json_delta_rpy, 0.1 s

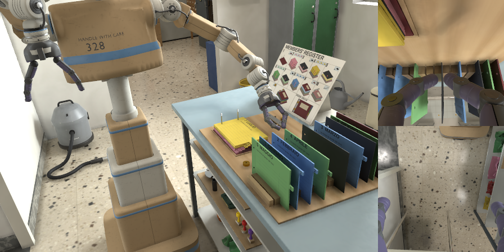R 470 -216 394, 0 0 -100, 0 100 0, 126, tips 0 -74 146, 0 74 147. L 495 543 85, 77 -2 -64, 2 100 0, 6, tips 0 12 146, 0 -11 147. Base. Camera 1413 -105 679, -85 26 -46, 34 94 -10

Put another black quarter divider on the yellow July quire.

{"right": {"position": {"x": -2.2, "y": -0.1, "z": 0.5}}, "left": {"position": {"x": -1.5, "y": -0.1, "z": 0.8}}, "base": {"forward": 5.6, "left": 0.0, "turn_left": 0.0}}
